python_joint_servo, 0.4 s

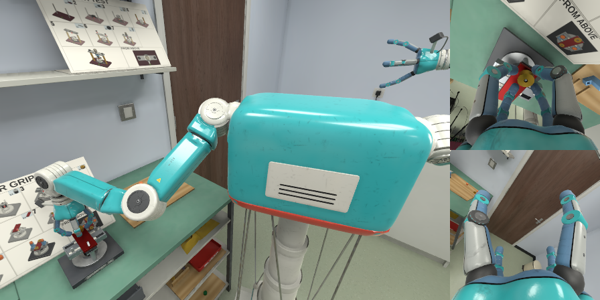R joints 43 56 20 120 -64 74 -90, 363 -235 620, 31 94 -14, 94 -33 -8, 126, tips 0 -73 123, 72 0 123, 0 72 123, -72 0 123. L joints -47 23 87 80 -133 102 -31, -244 687 118, 0 0 -100, 50 86 0, 34, tips 0 24 123, 23 0 123, 0 -24 123, -24 0 123. Torso joints 590. Base. Camera -559 65 668, 85 28 -45, 31 -95 1
right.servo_j([0.751, 0.974, 0.353, 2.092, -1.119, 1.288, -1.572])
right.gripper.move(0.126)
right.move_thumb(0.000, -0.073, 0.123)
right.move_index(0.072, 0.000, 0.123)
right.move_middle(0.000, 0.072, 0.123)
right.move_ring(-0.072, 0.000, 0.123)
left.servo_j([-0.814, 0.402, 1.520, 1.398, -2.325, 1.782, -0.545])
left.gripper.move(0.034)
left.move_thumb(0.000, 0.024, 0.123)
left.move_index(0.023, 0.000, 0.123)
left.move_middle(0.000, -0.024, 0.123)
left.move_ring(-0.024, 0.000, 0.123)
torso.move(0.590)
base.move(0.000, 0.000, 0.000)

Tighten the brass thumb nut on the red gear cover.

right.servo_j([0.750, 0.974, 0.354, 2.093, -1.119, 1.288, -1.573])
left.servo_j([-0.798, 0.402, 1.540, 1.398, -2.347, 1.799, 0.347])
left.move_thumb(0.000, 0.023, 0.123)
